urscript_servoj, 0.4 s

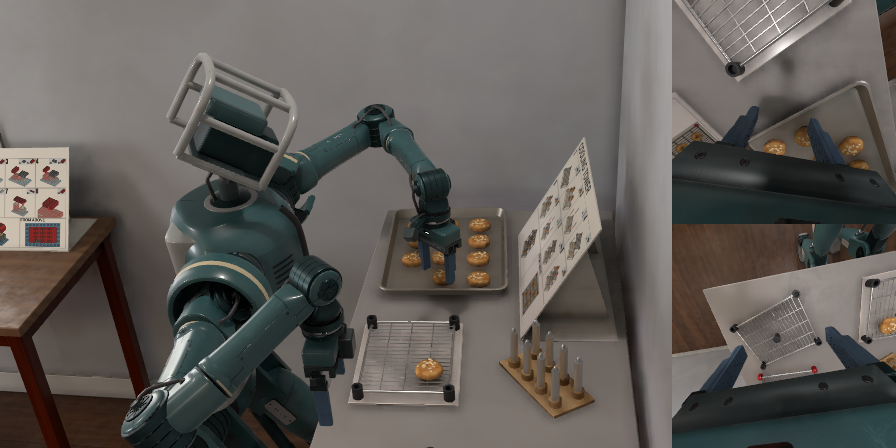R joints 39 92 -6 130 -65 114 -136, 266 -364 235, 0 0 -100, 0 100 0, 110. L joints 101 53 -101 119 -85 85 -70, 392 200 94, 0 -1 -100, -71 71 -1, 68. Torso joints 356. Base. Camera 539 -1399 1127, -19 85 -49, 98 16 -11
servoj([0.6860, 1.6139, -0.0979, 2.2612, -1.1421, 1.9884, -2.3752]) # right
rq_move(0) # right
servoj([1.7606, 0.9258, -1.7575, 2.0811, -1.4854, 1.4786, -1.2160]) # left
rq_move(97) # left
set_torso([0.356])
set_base([0.000, 0.000, 0.0000])

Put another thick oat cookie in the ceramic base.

servoj([0.6864, 1.6182, -0.1025, 2.2617, -1.1428, 1.9840, -2.3780]) # right
servoj([1.7626, 1.1439, -1.7999, 2.0630, -1.5244, 1.4847, -1.4486]) # left
